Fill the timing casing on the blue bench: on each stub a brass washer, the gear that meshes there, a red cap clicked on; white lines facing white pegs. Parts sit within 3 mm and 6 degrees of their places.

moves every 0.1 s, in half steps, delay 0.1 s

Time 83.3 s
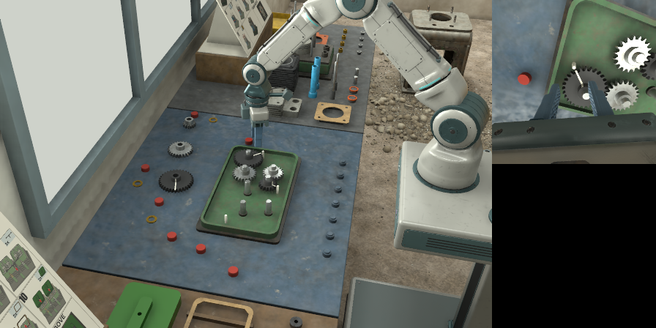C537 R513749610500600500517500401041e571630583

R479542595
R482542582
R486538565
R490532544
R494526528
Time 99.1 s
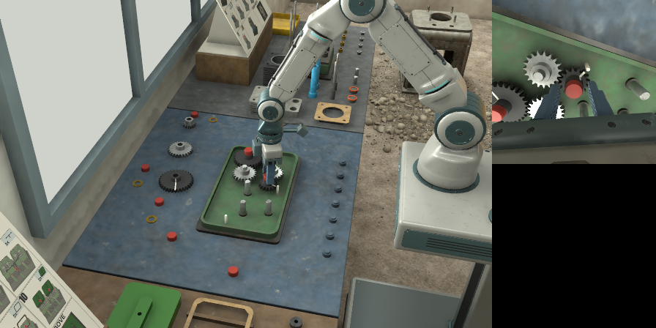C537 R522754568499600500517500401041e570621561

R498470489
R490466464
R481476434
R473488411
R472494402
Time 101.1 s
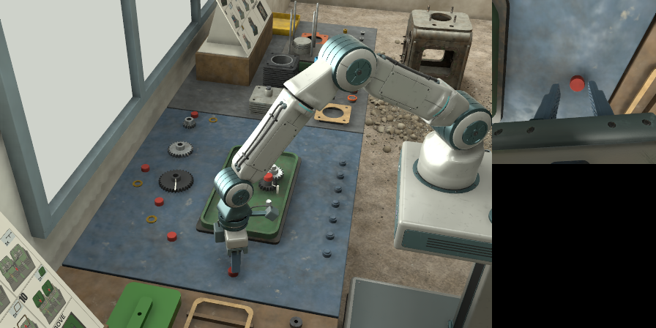C537 R498761492500600500517500401041e557640516

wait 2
R500500500
R500500500
R500502500
R500504500
R500508500
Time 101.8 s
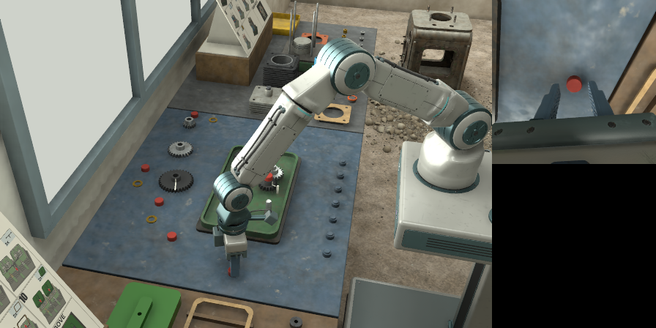C537 R498762491499600500517500401041e556641516

R500512500
R500512500
R500512500
R500512500
R501510502
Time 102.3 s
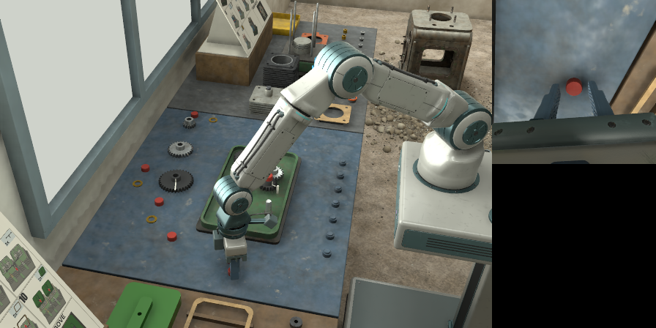C537 R498765491499600500517500401041e555643516

hold
hold
R500500500
hold
R500500500500500500460
hold
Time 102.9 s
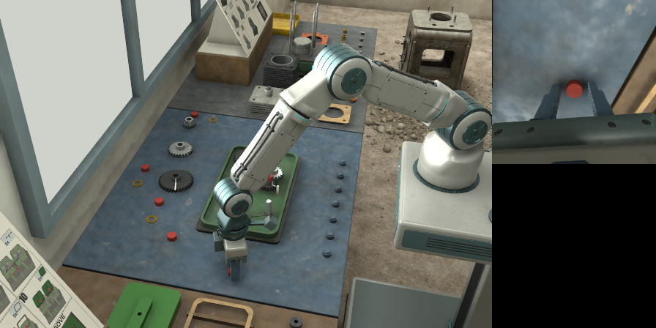C537 R498766491499600500517500401024e555643516

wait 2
R500496500
R501480502
R501464509
R502450534
R504446563
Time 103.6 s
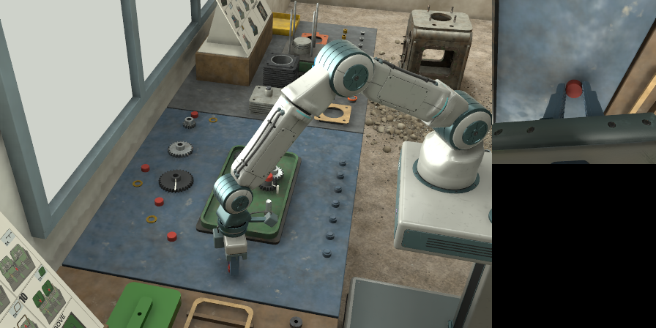C537 R498761492499600500517500401024e557639518

R506450590
R508458603
R507470611
R508476615
R508480615
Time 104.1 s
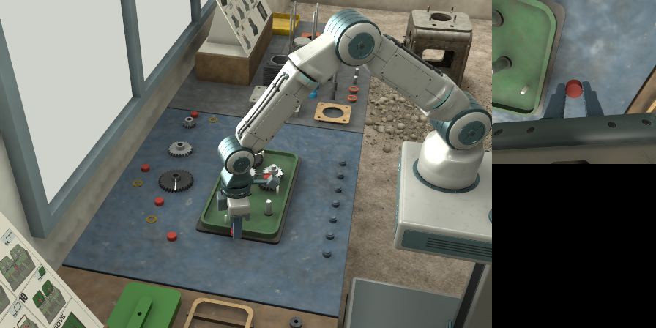C537 R500750516499600500517500401024e561628533

R506482616
R508488615
R509490617
R509494617
R506496616
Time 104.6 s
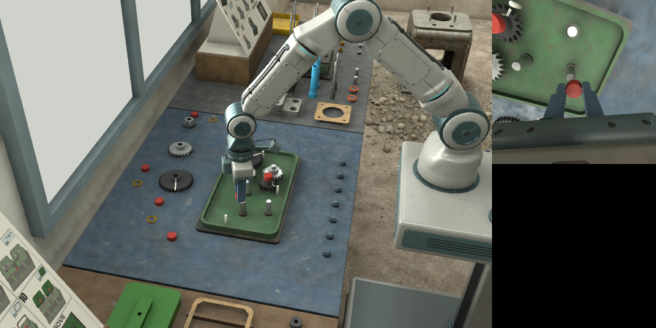C537 R503747546499600500517500401024e565624550

R508498615
R507500613
R507506602
R506510586
R504514559
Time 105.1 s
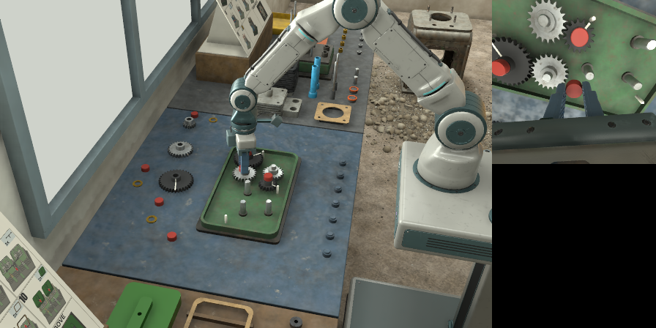C537 R505747573499600500517500401024e566626564

R503514538
R502510518
hold
hold
hold
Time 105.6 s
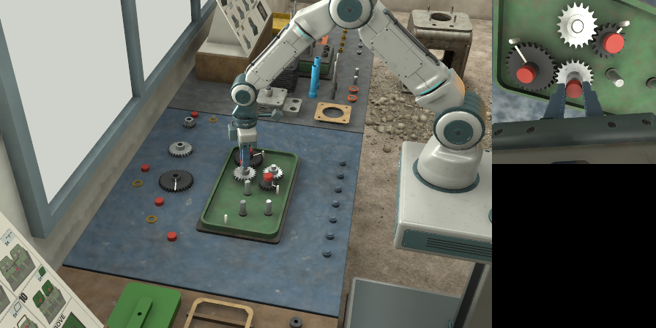C537 R505749580499600500517500401024e566627567

hold
R500502500
R500504500
R500508500
R500510500
R500512500
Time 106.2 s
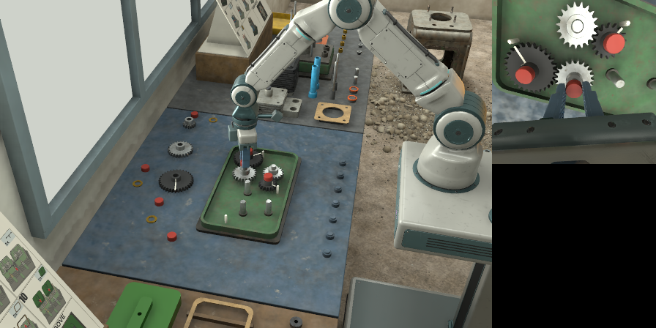C537 R505751580499600500517500401024e565628567

R500512500
R500512500
R500512500
R500512500
R500514500
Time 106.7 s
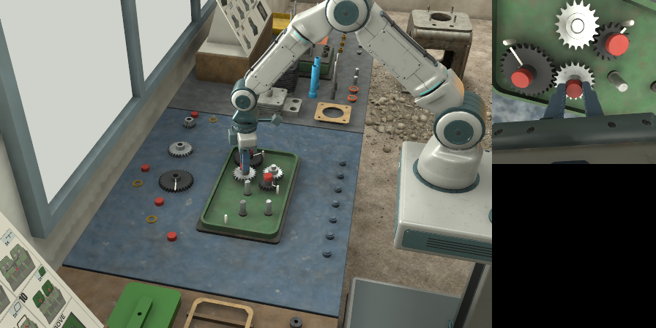C537 R505753580499600500517500401024e564629567

R500516500
R500512500
R500508500
R500506500
hold
R500504500
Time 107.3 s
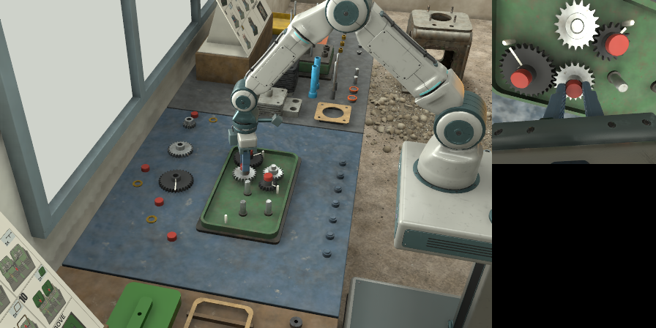C537 R505753580499600500517500401024e564629567

hold
hold
R500500500
hold
hold
hold
R500500500500500500517
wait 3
R500498500
R500488500
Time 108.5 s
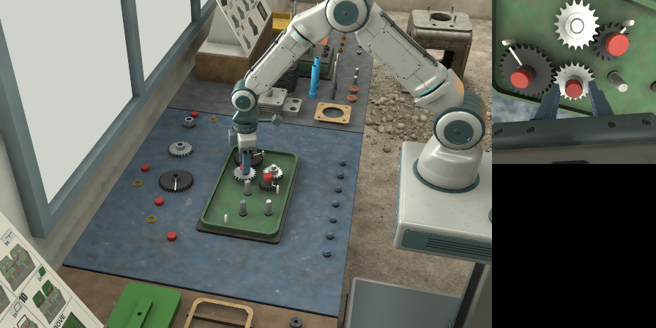C537 R505753580499600500517500401041e564629567

R500476500
R500472500
R500476500
R500486500
hold
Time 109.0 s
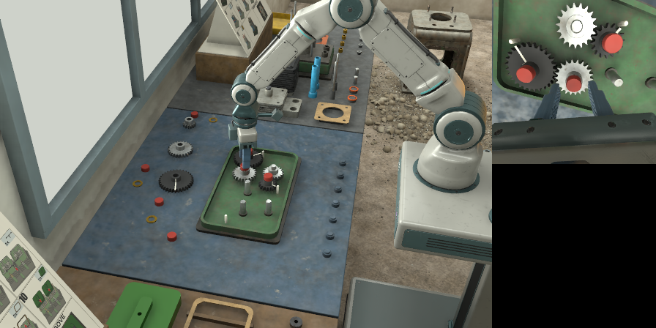C537 R505748580499600500517500401041e566626567

hold
hold
B503500500
B513500500
B529500501
B545500504
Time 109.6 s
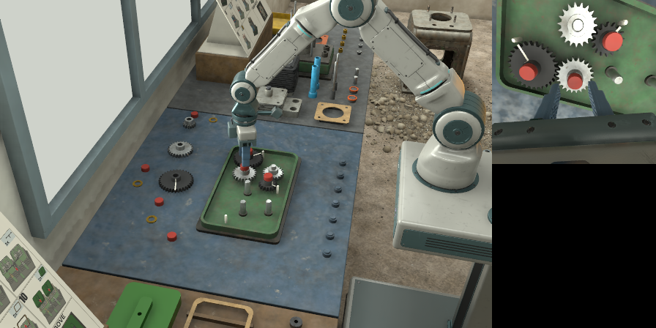C537 R503747582499600500515501401041e562626569

B556501508
B560501507
B559501506
B553501504
B542501504
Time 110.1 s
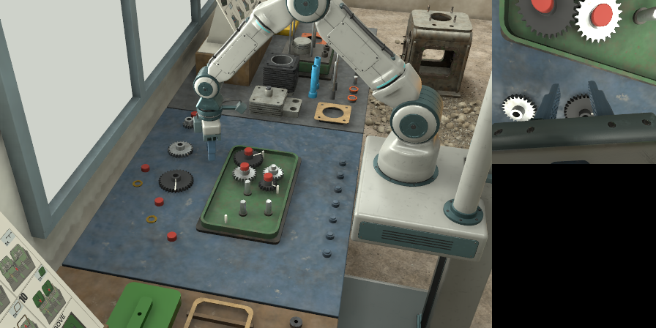C537 R476748589499600500516500401041e534626575

B527501503
hold
R504496500500500500500
hold
R500500500
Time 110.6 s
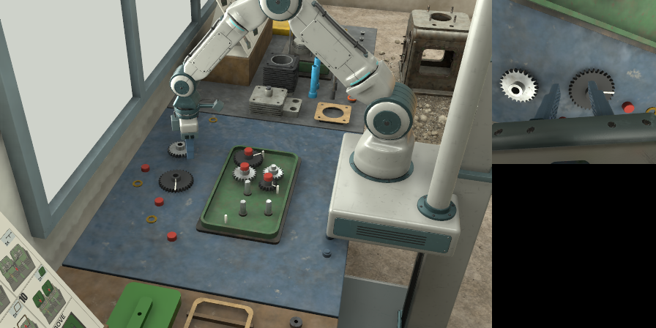C537 R466747589500600500517500401041e527626576

hold
hold
hold
hold
hold
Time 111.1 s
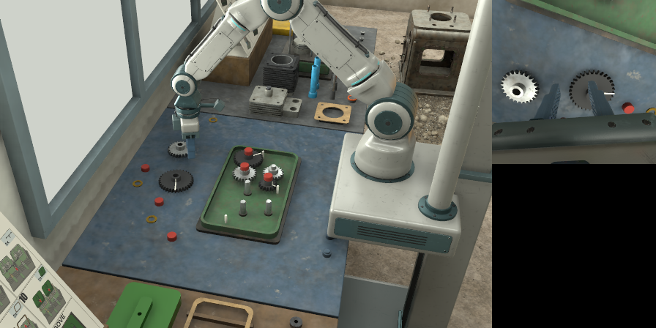C537 R467748590500600500517500401041e527626576

hold
R485502495500506500500 B500500500
R465504489500512500500
R442510479500518500500
R428516474500522500500
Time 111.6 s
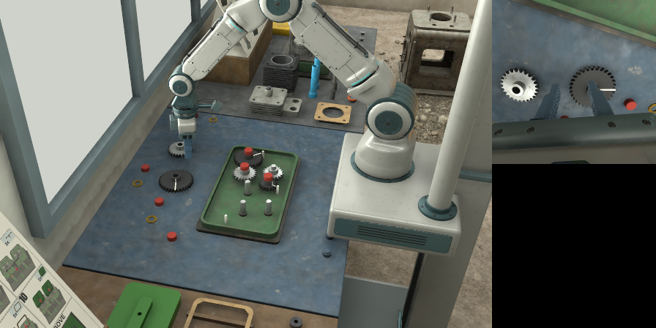C537 R462748589500600500511500401041e524630575

R416520470500524500500
R407524468500526500500
R405530467500526500500
R408534470501526502500
R422538473501524502500
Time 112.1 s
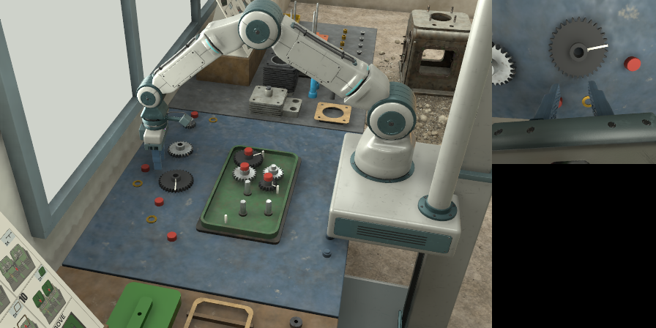C537 R440754581500600500489500401041e510648568

R440538479501522502500
R461536486500516500500
R479530492498510501500
R492518498
hold
